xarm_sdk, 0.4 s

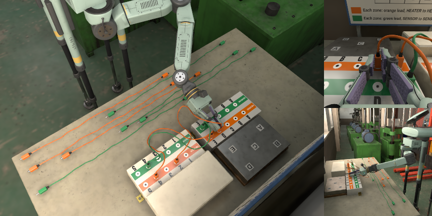R 872 129 87, 98 0 -21, 1 -100 0, 13. Base. Camera 1114 -344 1009, -41 32 -86, 60 80 1
arm.set_servo_cartesian([872.3, 128.9, 87.3, 178.8, -78.2, 1.5])
arm.set_gripper_position(93)
base.move(0.0, 0.0, 0.0)

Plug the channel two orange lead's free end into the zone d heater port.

arm.set_servo_cartesian([872.5, 127.9, 89.2, 178.7, -78.2, 1.1])
arm.set_gripper_position(2)
